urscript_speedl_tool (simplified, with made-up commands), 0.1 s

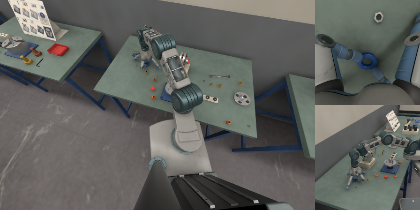R -92 691 705, 0 100 0, 43 0 90, 33, tips 0 -27 127, 125 0 137, 0 26 126, -126 0 137. Base. Camera 684, 0 91 42, 100 0 0

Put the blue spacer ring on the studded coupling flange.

speedl(in_tool([0.000, 0.001, -0.007, 0.00, 0.00, 0.00]), a=5)
rq_move(207)
set_thumb([0.000, 0.000, 0.000])
set_index([0.000, 0.000, 0.000])
set_middle([0.000, 0.000, 0.000])
set_ring([0.000, 0.000, 0.000])
set_base([0.000, 0.000, 0.00])
